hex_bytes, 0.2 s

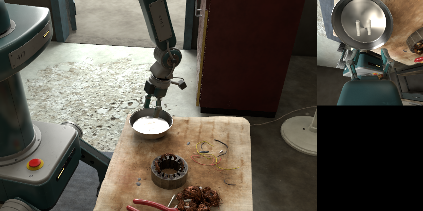R -11 734 992, -25 96 -14, 50 0 -86, 51. Camera 1233, 1 58 81, 100 -2 0

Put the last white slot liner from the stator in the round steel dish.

7858066937F199080200E
